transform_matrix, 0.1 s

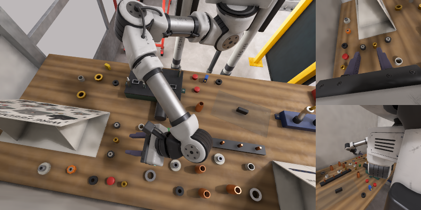R 684 -272 116, 0 -82 -58, -100 1 -1, 42. Base. Camera 771 -172 609, -44 -7 -90, -16 99 0
matrix: -0.012 -1.000 -0.003 0.684 -0.579 0.009 -0.815 -0.272 0.815 -0.009 -0.579 0.116; gripper: 0.042
base: 0.000 0.000 0.000

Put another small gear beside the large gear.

matrix: -0.012 -1.000 -0.002 0.690 -0.579 0.009 -0.815 -0.276 0.815 -0.009 -0.579 0.115
